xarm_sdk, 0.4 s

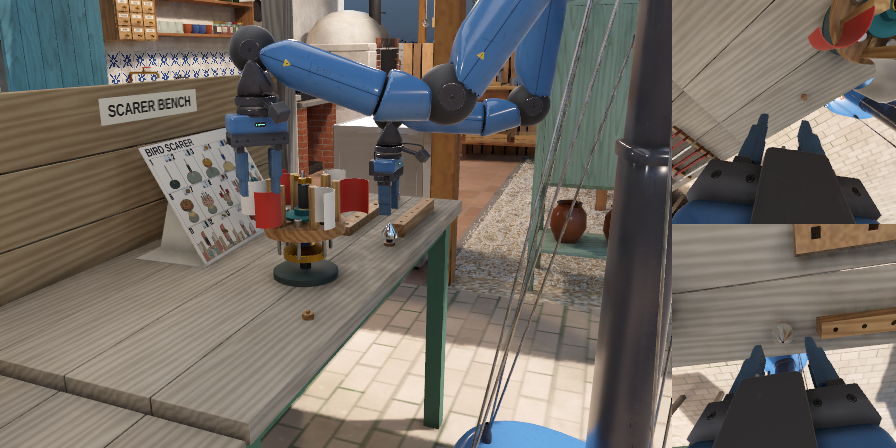R 414 -162 97, 0 0 -100, -14 -99 0, 58. L 576 312 245, 0 0 -100, -84 -54 0, 44. Base. Camera 241 1270 464, 20 -94 -27, -98 -20 -2
right.set_servo_cartesian([414.1, -161.9, 96.8, 179.8, 0.2, -8.1])
right.set_gripper_position(522)
left.set_servo_cartesian([576.3, 311.7, 245.1, -179.9, -0.3, -57.3])
left.set_gripper_position(397)
base.move(0.0, 0.0, 0.0)

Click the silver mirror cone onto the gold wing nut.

right.set_servo_cartesian([412.8, -161.2, 79.4, 179.8, 0.1, -8.1])
left.set_servo_cartesian([576.6, 311.7, 244.8, -179.9, -0.2, -57.3])
base.move(-0.1, -0.1, 0.0)
